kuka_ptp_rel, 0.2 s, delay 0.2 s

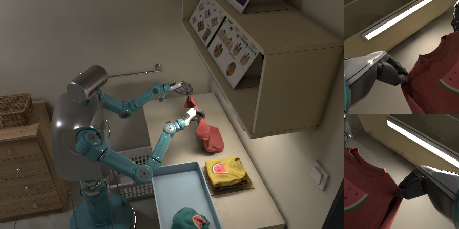R joints 63 25 -50 97 -14 -35 62, 695 -65 300, 83 30 -48, 45 16 88, 0, tips 15 37 126, 20 49 125, 4 47 125. L joints 45 17 -10 100 33 -34 -5, 692 183 303, 82 -29 -49, -46 17 -87, 0, tips 16 -35 126, 24 -48 125, 4 -49 126. Torso joints 264. Base. Camera 289 -1435 1378, 14 79 -60, 98 -19 -3

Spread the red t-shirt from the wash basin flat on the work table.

R: PTP_REL {A1 -2.61, A2 1.20, A3 -0.50, A4 3.21, A5 -1.97, A6 -1.46, A7 1.16}
L: PTP_REL {A1 -3.52, A2 0.42, A3 0.51, A4 2.96, A5 -0.48, A6 -0.14, A7 0.29}
